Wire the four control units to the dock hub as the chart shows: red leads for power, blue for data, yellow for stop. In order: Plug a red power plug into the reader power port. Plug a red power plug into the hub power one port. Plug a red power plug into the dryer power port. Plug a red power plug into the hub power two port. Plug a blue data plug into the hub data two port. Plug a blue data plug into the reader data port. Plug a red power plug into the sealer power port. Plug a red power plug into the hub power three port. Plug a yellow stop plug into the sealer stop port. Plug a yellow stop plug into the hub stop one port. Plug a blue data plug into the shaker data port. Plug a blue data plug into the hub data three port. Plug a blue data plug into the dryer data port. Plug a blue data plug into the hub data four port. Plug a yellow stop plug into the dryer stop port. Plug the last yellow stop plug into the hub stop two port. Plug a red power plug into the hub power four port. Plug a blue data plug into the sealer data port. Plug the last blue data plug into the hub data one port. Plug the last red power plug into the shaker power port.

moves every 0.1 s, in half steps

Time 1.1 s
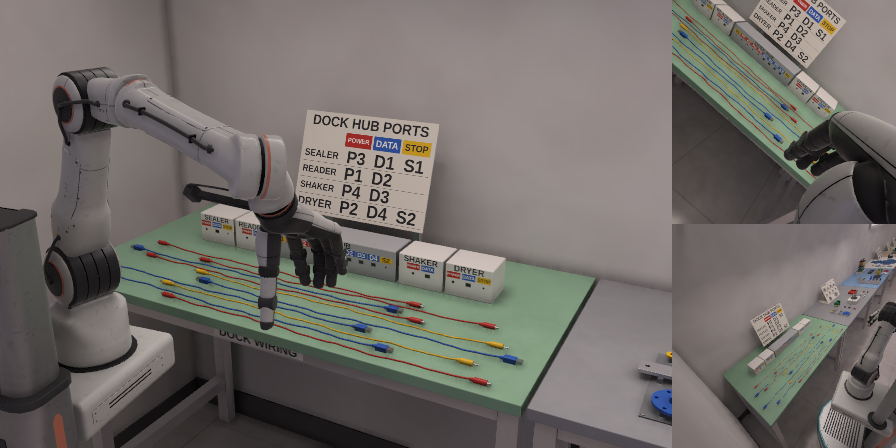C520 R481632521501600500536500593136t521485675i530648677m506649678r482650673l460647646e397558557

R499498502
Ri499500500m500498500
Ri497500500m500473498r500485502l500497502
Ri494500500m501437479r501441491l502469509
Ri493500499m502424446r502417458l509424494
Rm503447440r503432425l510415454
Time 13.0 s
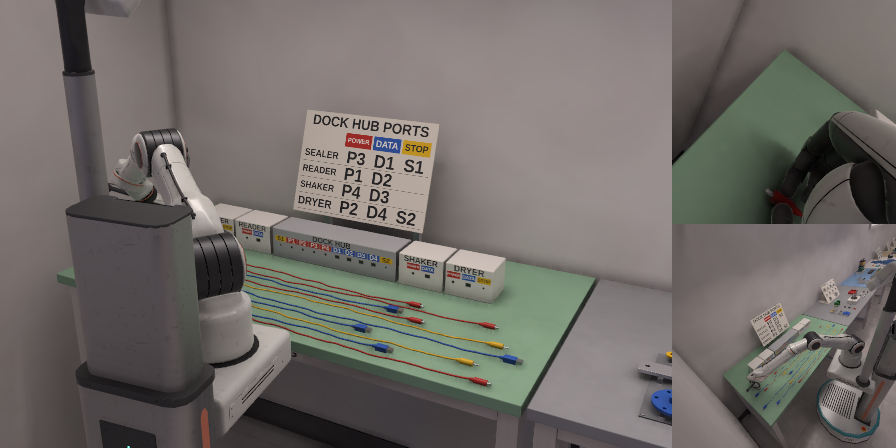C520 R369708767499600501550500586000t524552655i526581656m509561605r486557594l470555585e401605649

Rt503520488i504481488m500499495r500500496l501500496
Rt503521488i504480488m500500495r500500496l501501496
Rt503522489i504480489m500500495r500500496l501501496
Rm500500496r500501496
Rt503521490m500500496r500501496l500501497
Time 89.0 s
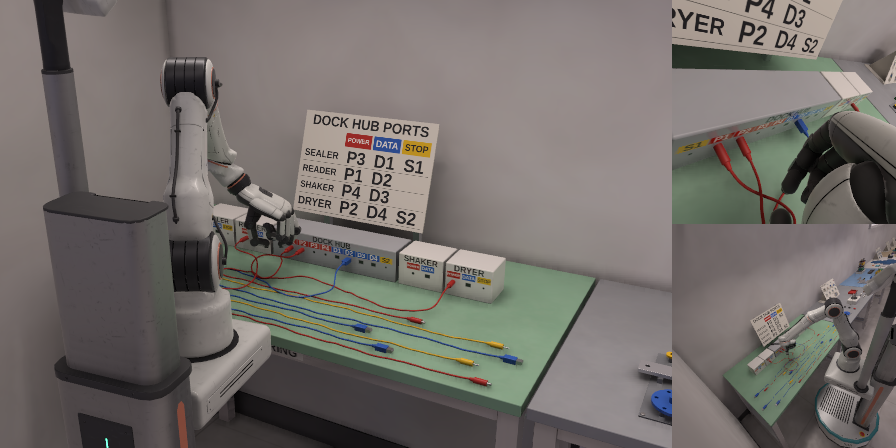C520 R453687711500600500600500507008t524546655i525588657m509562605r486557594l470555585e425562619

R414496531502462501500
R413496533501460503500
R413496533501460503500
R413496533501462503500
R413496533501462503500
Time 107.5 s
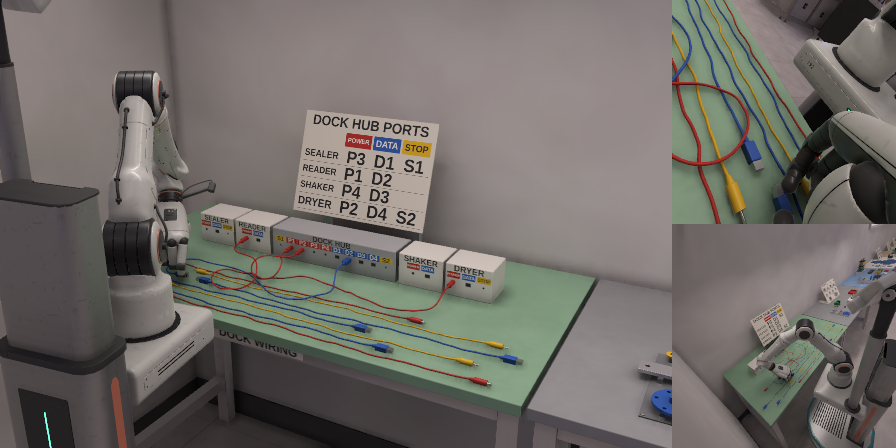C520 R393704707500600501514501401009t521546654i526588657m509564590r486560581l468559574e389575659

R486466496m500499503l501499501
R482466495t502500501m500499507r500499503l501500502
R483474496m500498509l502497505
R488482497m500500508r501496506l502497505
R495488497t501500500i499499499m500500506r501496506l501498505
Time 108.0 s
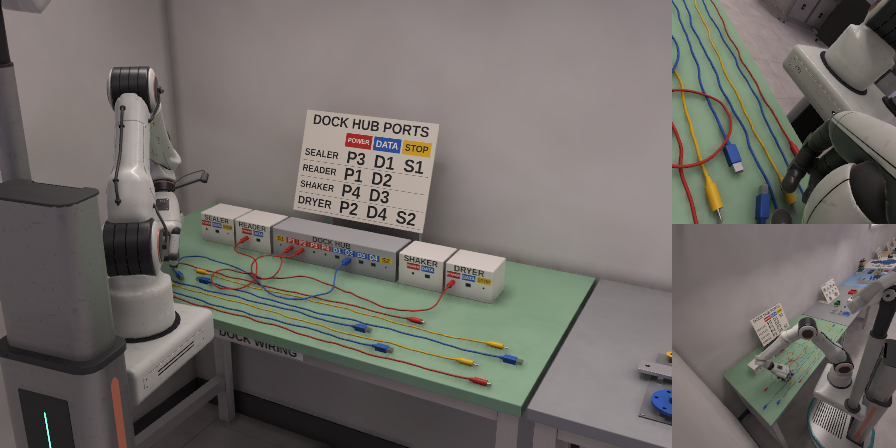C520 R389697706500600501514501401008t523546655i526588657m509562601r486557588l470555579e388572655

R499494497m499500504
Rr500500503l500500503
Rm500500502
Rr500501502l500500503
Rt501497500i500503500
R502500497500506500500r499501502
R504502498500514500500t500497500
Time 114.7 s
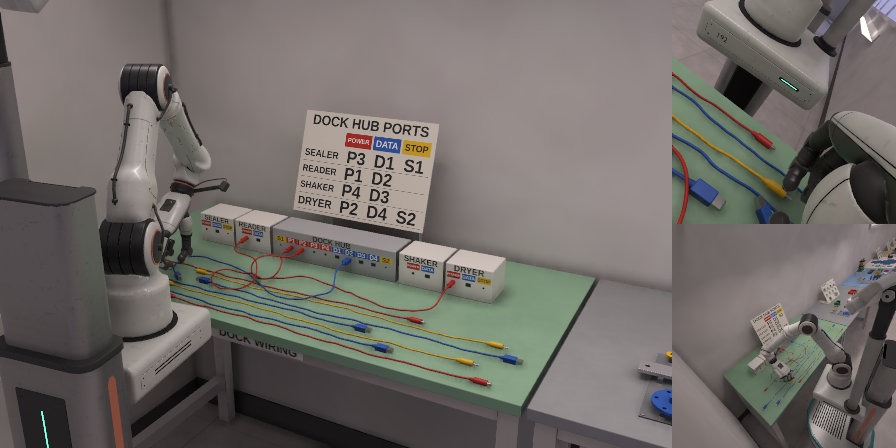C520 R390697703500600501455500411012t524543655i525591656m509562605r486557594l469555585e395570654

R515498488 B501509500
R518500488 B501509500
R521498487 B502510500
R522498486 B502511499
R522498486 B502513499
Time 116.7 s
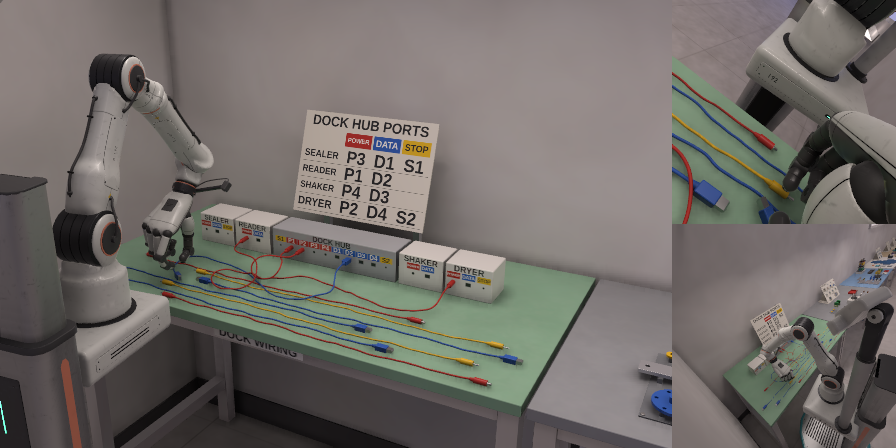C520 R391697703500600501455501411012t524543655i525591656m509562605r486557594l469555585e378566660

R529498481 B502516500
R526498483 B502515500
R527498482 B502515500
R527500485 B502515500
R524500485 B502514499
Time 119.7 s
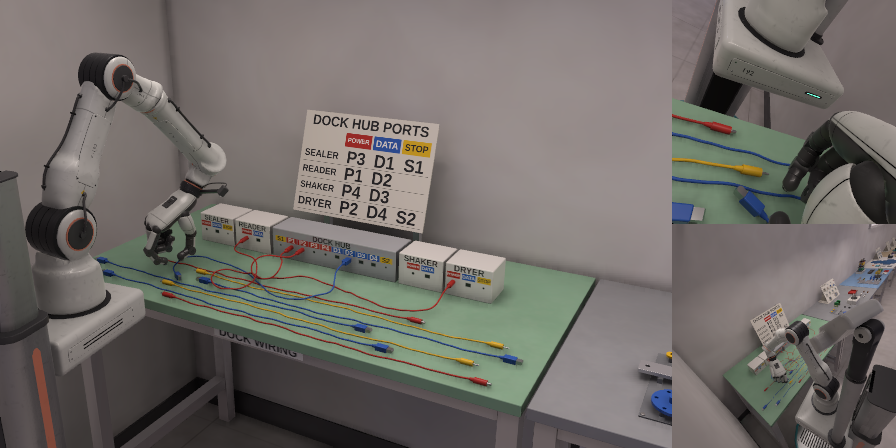C520 R387698710501600500419500441012t524543655i525591656m509562605r486557594l469555585e370566667

R498500499502502501500
R498500499
hold
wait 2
R498498499
R497500498
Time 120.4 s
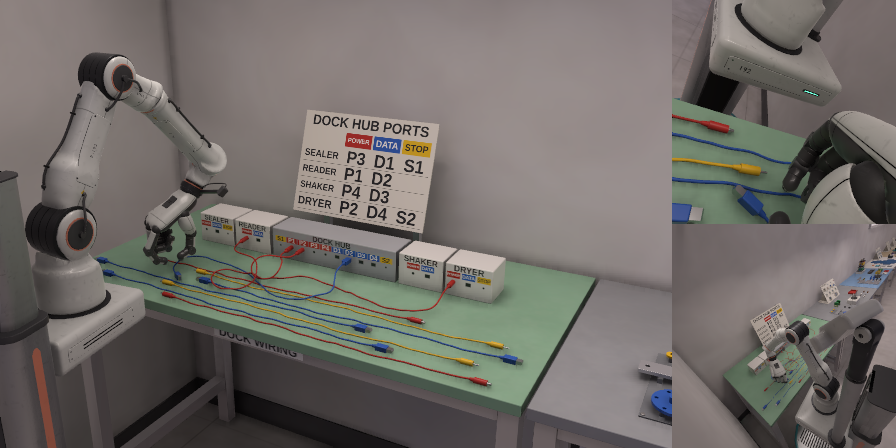C520 R387698710500600501419500442012t524543655i525591656m509562605r486557594l469555585e370566667

hold
hold
hold
R501502488499500502500
R502508479498502503500
R501514469497502505500
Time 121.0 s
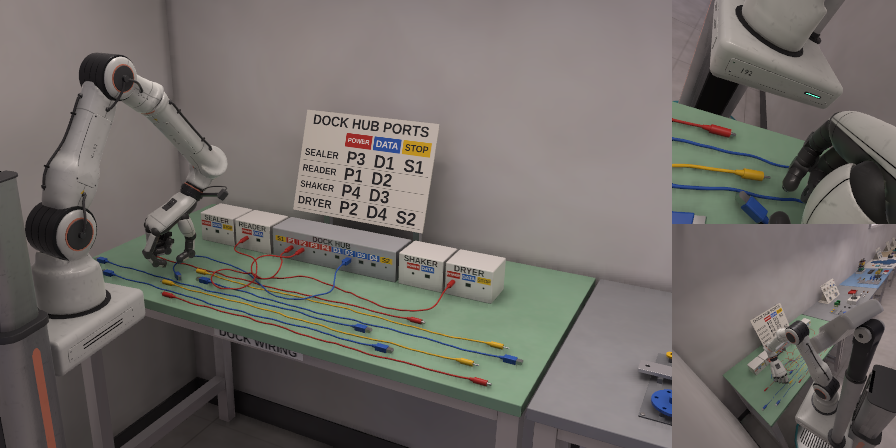C520 R387699708499600500418499442012t524543655i525591656m509562605r486557594l469555585e371566667

R502516465497502505500
R502518472498502503500
R501518484
R502514494
R501510498
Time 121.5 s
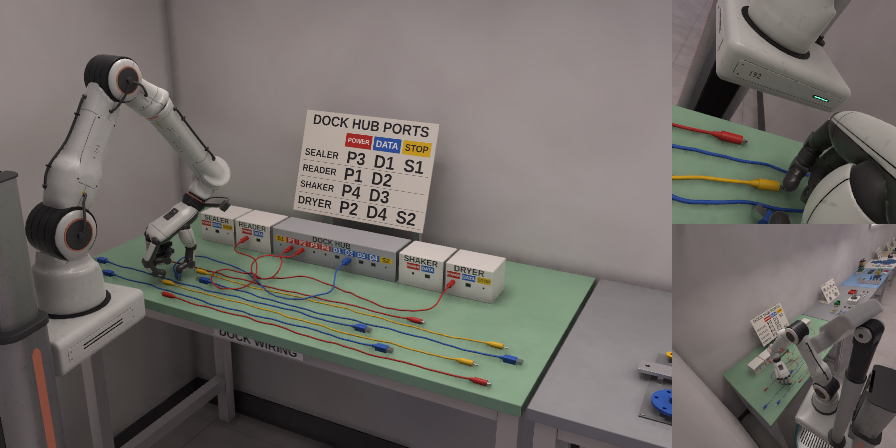C520 R387704702496600498418496443012t524543655i525591656m509562605r486557594l469555585e373567667

R502506501
R503502499
R506502502499500502500
R509502504
R513502506
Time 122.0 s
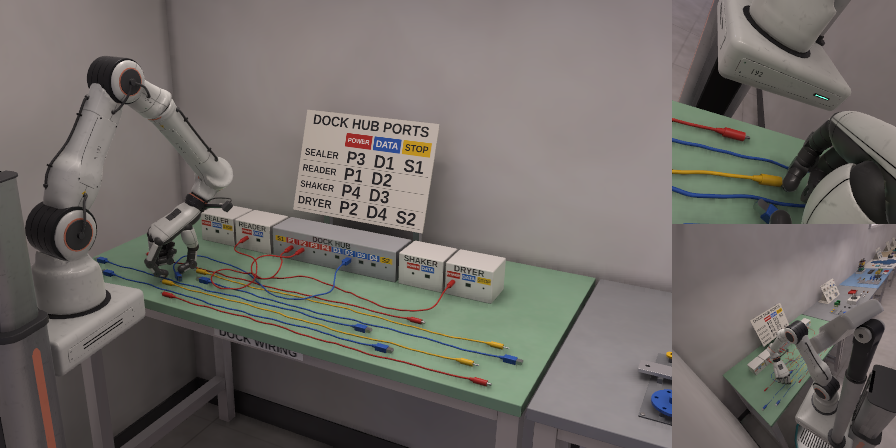C520 R389704703496600497418495444011t524544654i525591656m509562605r486557594l469555585e375568668

R514500504t500498502
R514498504
R513496506t501497502
R508488506
R503478509501500498500t500500499
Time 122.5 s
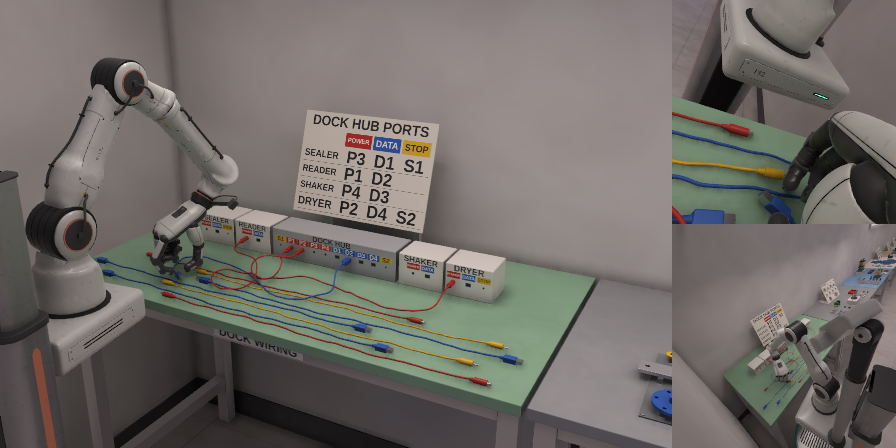C520 R392703705496600497418495444014t525541656i525591656m509562605r486557594l469555585e376569669

R495474518503500495500t500501499
R489476527504500493500
R488482525503500495500
R491486520502500497500
R495492511
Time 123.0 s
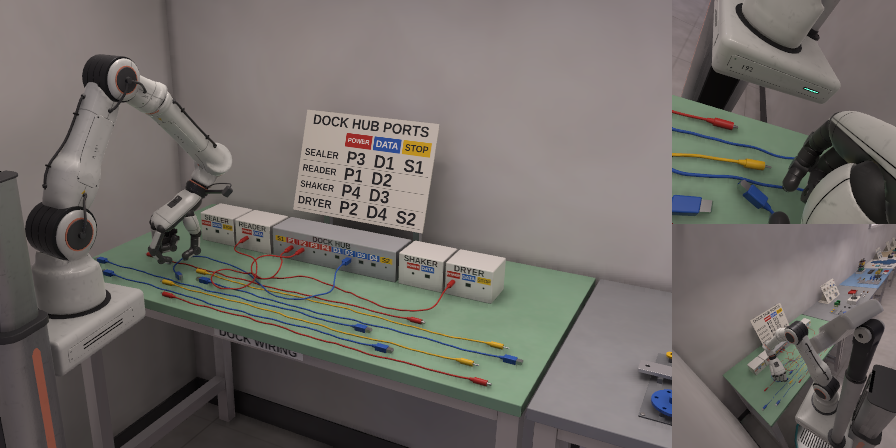C520 R390698712500600500418500443013t525542655i525591656m509562605r486557594l469555585e372567668

R498498503501500498500
hold
hold
R502504489504498498500
R505510479506494494500
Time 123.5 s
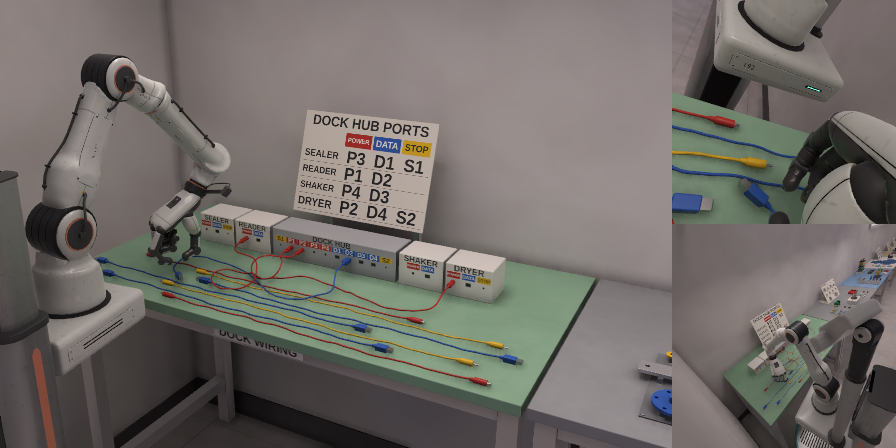C520 R390699711502600502418503442013t525542655i525591656m509562605r486557594l469555585e372567667

R505518472506492492500
R506522470507490490500
R505522479
R504518491502498497500
R507512500501496498500
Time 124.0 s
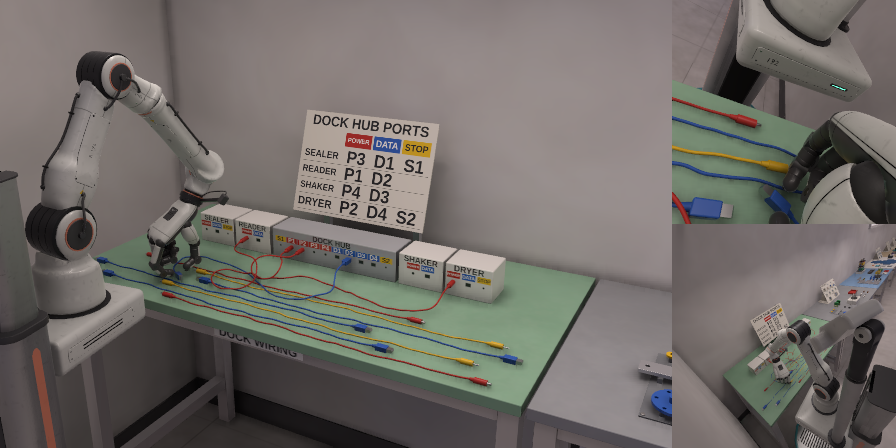C520 R392704706507600506422509438013t525542655i525591656m509562605r486557594l469555585e370565665

R511506505500494500500
R516502508500494500500
R517500511500492500500
R517498511500492500500
R513496509500492500500
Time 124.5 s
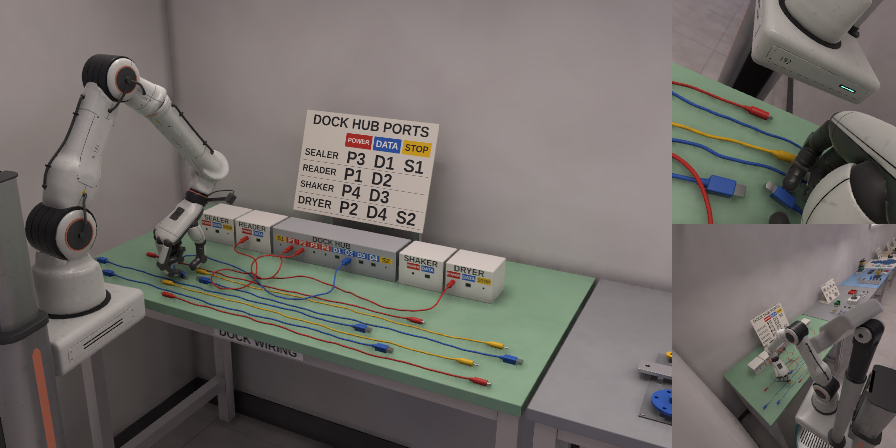C520 R396705709507600506426509433013t525542655i525591656m509562605r486557594l469555585e372567668

R505488503
R496480499500498500500
R487474505495498504500
R479472513493498507500
R480478515493498507500
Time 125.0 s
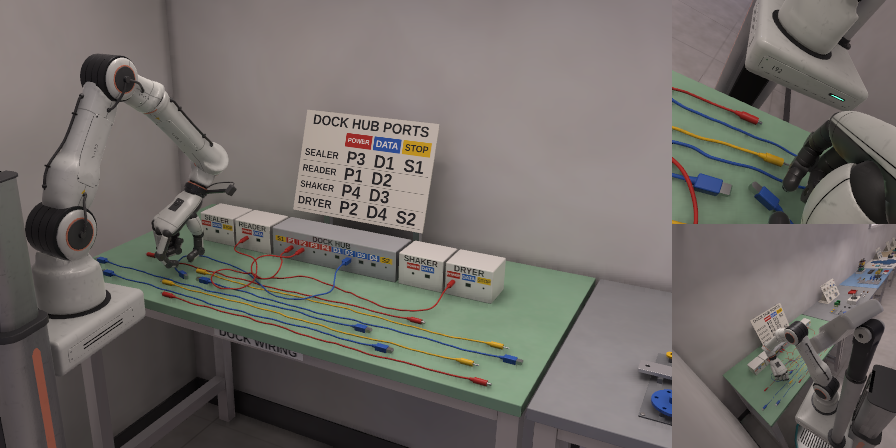C520 R393699711503600503428504431013t525542655i525591656m509562605r486557594l469555585e371567668

R483484510493498507500
R491492506
hold
hold
hold
R508504496501504498500
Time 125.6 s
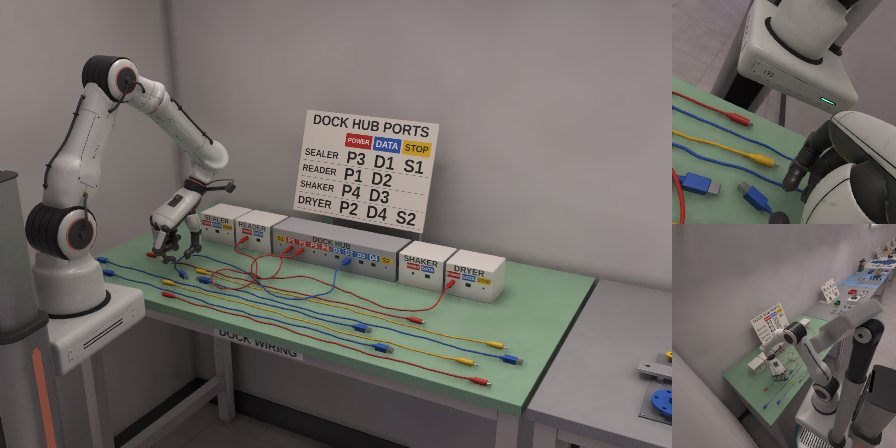C520 R391698712500600501428501430013t525542655i525591656m509562605r486557594l469555585e371568670

R516510491502510497500
R523514487505516496500
R526518486505516496500
R519518489503510495500
R509516494502504497500
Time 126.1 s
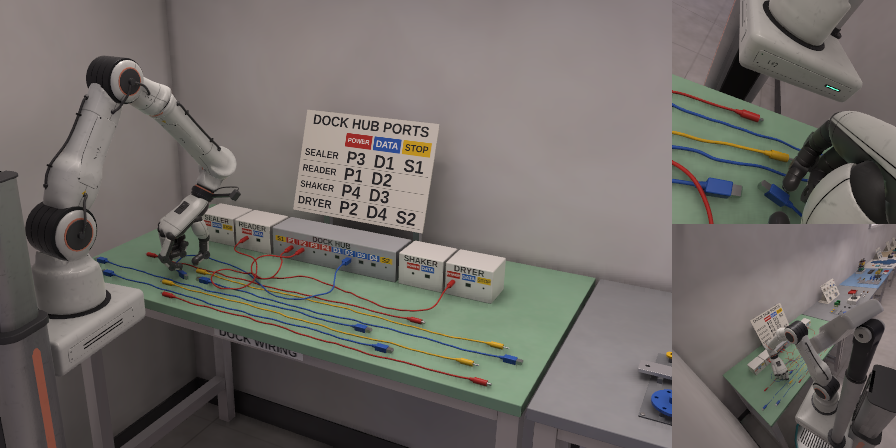C520 R397702710504600503421505439013t525542655i525591656m509562605r486557594l469555585e374568669

R499512497
R498508499
R495502497500500500500
R494502494
R493502493i499501501
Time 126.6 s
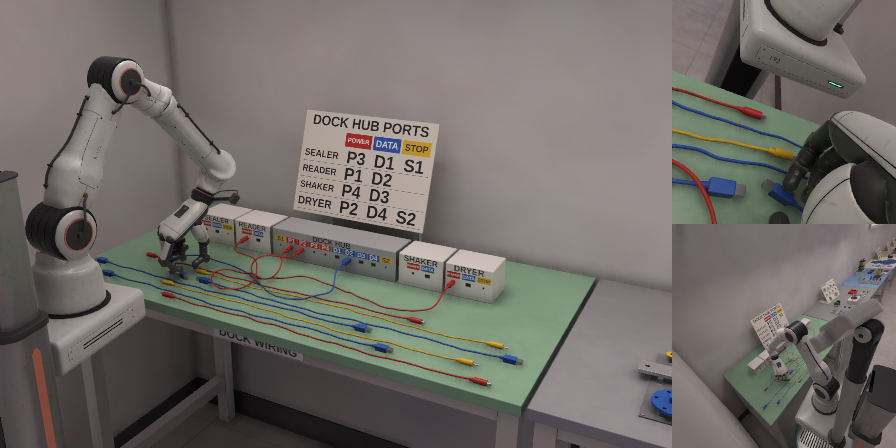C520 R397704710504600503421506439012t525542655i525589655m509562605r486557594l469555585e374568669

R491500492
R491500492i499502502
R493502493
Ri499502502
hold
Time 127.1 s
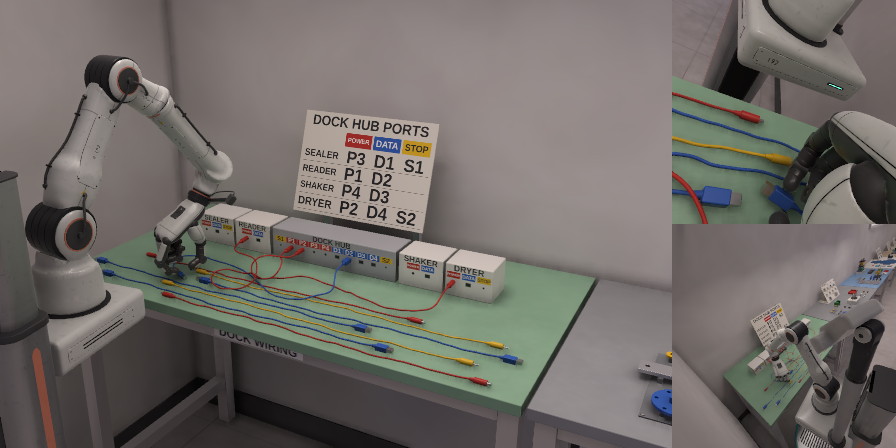C520 R395704708504600503421505439013t525543655i524591657m509562605r486557594l469555585e373568668

hold
hold
hold
R498498496i500499500
R494498494i500499499
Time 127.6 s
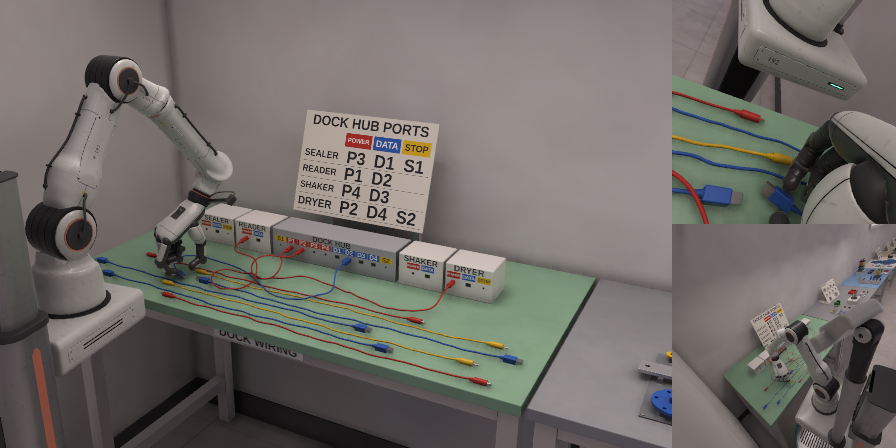C520 R395704708504600503421506439013t525543655i524592658m509562605r486557594l469555585e373568668

R491496492
R487494491
R483490496498504503500
R481488499497506505500
R483490503496506507500
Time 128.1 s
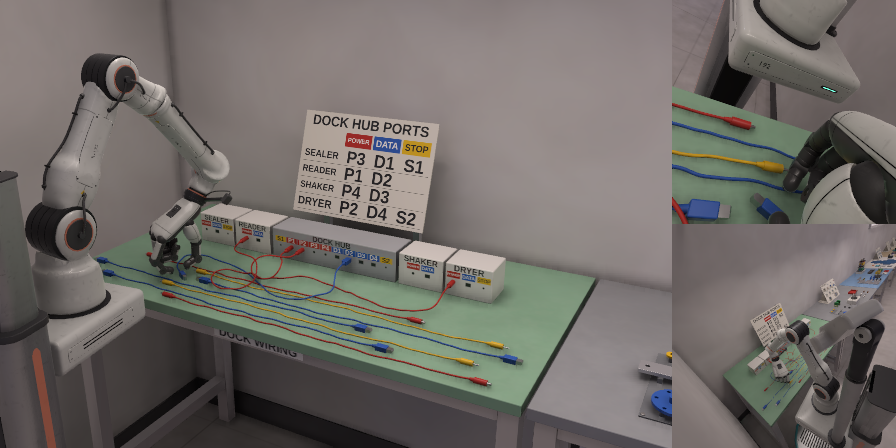C520 R392703707503600502420504441013t525542655i524591657m509562605r486557594l469555585e372566667

R486492503497506505500
R492496502498504503500
hold
hold
hold
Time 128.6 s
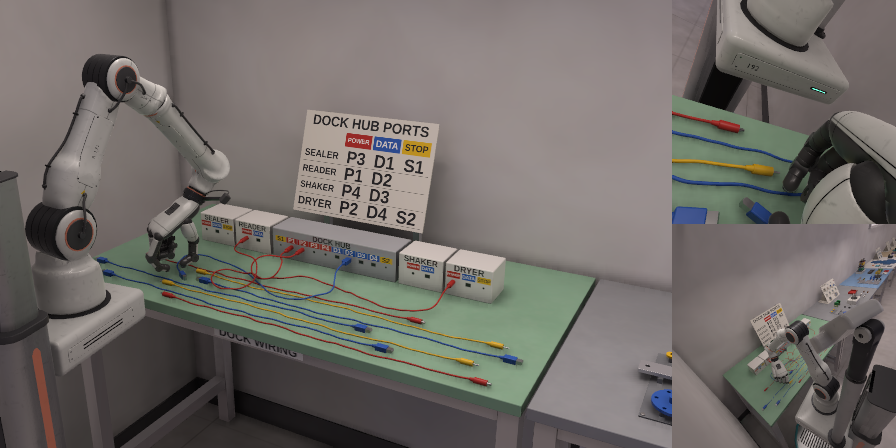C520 R389702707500600500418500443013t525542655i524591657m509562605r486557594l469555585e372567667

R511498502500502500500i500499500
R523498506500504500500t500506498i501494498m500500498r500501498l501500499
R530498508500506500500t499502500i500497500m499500500r500501500l501500500
R532500510500506500500t500504498i501495498m499500500r500500499l501500499
R524506507500506500500t501511496i502489495m500500497r500500497l500501497
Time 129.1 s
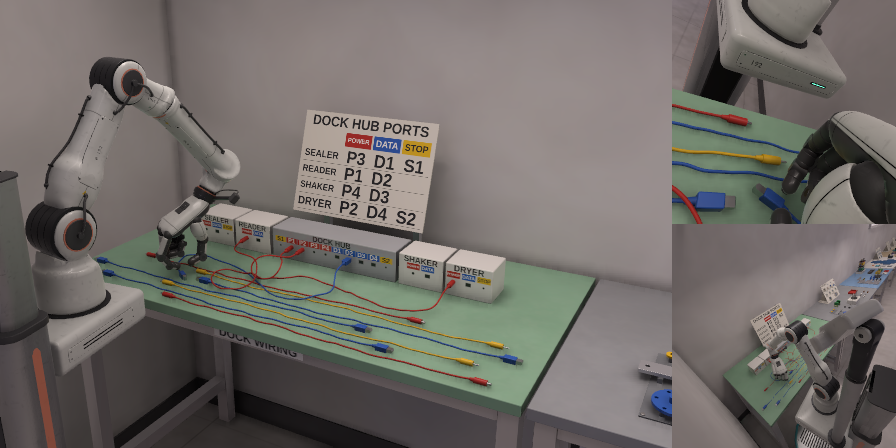C520 R396702710500600500415500447006t525547653i525586655m508561604r486557593l470555584e376569669

R514510504t500499500i500498500m500500501r500500501l500500501
R504512501t500497502i499504502
R499510497t499494503
R497504498
R495500497
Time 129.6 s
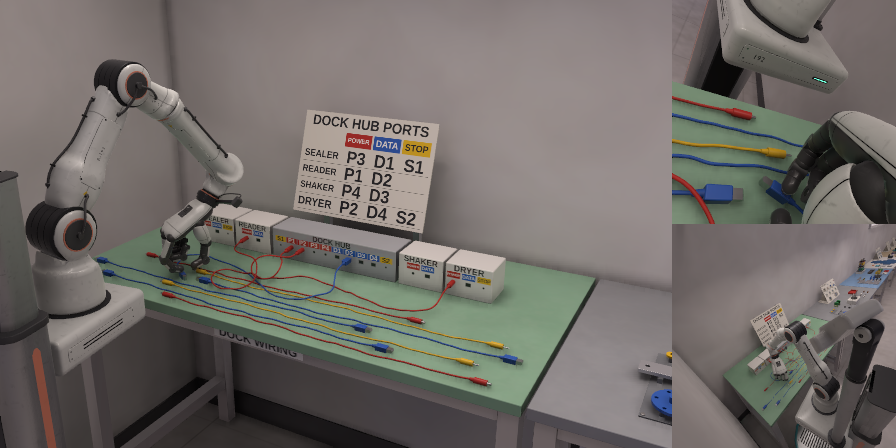C520 R396704710500600500415500448007t524546654i525586656m509562605r486557594l470555585e377570670

R492500494i499502501
R488500492
R487502491i499502502
R489504491
R491506492
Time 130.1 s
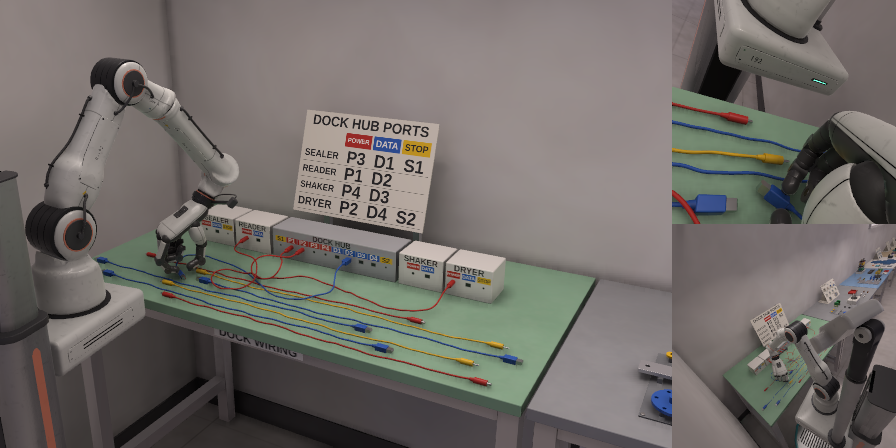C520 R394704708500600500415500448007t524546655i525587656m509562605r486557594l470555585e376569669

R492508494i499503502
R493510496i499502502
R493506496
Ri500499500
Ri500499499
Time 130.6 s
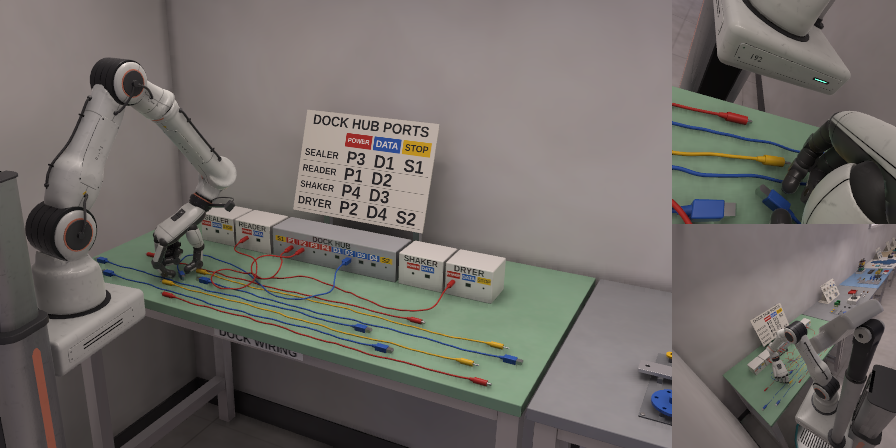C520 R392706708500600500415500448008t524546655i525589658m509562605r486557594l470555585e376569670

Ri500499499
Ri500499499
Rt500502500i500496499
R501502498t500505500i501495500
R499504497i500495500
Ri500495500
R498500499t500502500i501495500
